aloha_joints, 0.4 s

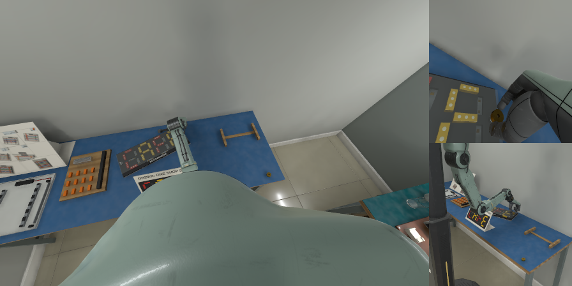R joints -6 19 84 -11 -67 18, 712 53 52, 1 0 -100, 98 -18 1, 15, tips 19 33 149, 21 81 149, 8 54 84, -14 50 75. Torso joints 698. Base. Camera 95 -18 863, 50 -14 -86, -26 -96 0
[-0.110, 0.334, 1.465, -0.189, -1.174, 0.310, 0.13, 0.019, 0.033, 0.149, 0.021, 0.081, 0.149, 0.008, 0.054, 0.084, -0.014, 0.050, 0.075, 0.698, 0.000, 0.000, 0.000]

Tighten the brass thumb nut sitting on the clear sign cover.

[-0.110, 0.334, 1.465, -0.189, -1.175, 0.310, 0.03, 0.001, 0.042, 0.149, 0.039, 0.073, 0.149, 0.008, 0.054, 0.083, -0.014, 0.050, 0.074, 0.698, 0.000, 0.000, 0.000]
